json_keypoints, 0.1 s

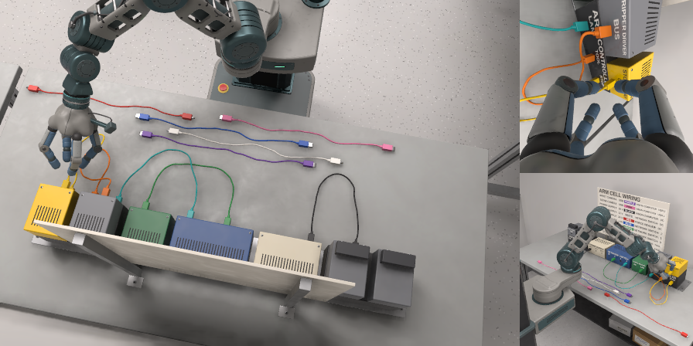R 594 -378 145, 69 -15 -71, 34 -79 50, 41, tips 0 -29 157, 32 0 158, 0 30 157, -30 0 157. Base. Camera 927 152 1248, -33 -5 -94, -17 98 1
{"arm": {"points": [511.3, -360.3, 230.5, 583.6, -354.0, 130.3, 604.4, -402.1, 160.6], "thumb": [0.0, -29.4, 157.3], "index": [32.0, 0.0, 158.2], "middle": [0.0, 30.2, 157.4], "ring": [-29.6, 0.0, 157.2]}, "base": [0.0, 0.0, 0.000]}

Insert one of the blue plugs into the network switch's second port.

{"arm": {"points": [488.2, -332.5, 233.5, 560.5, -338.3, 133.2, 573.1, -389.0, 163.4], "thumb": [0.0, -30.1, 157.4], "index": [30.2, 0.0, 157.1], "middle": [0.0, 30.4, 156.8], "ring": [-29.6, 0.0, 157.0]}, "base": [0.1, 0.0, 0.000]}
